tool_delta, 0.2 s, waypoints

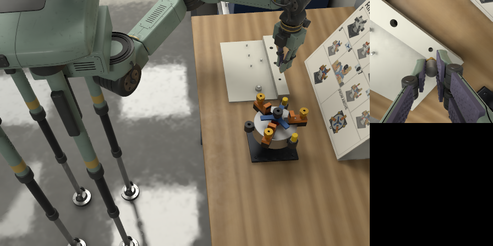R 284 906 939, 0 100 0, 63 0 -77, 14. Base. Camera 1009, -3 79 61, 100 4 0

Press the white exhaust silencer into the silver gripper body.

R471512457501500509493 B500500500
